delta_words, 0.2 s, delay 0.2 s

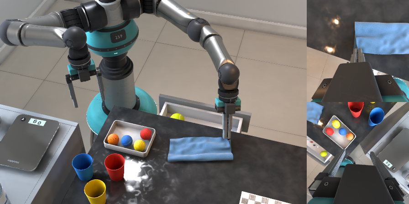R -244 983 954, 6 98 -18, -95 0 -32, 80. L 221 1151 929, 0 91 -41, -99 -4 -10, 2. Camera 1923, -2 72 69, 100 3 0

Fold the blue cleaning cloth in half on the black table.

R right 0 L right 4 near 2 tipaway 0 open 17
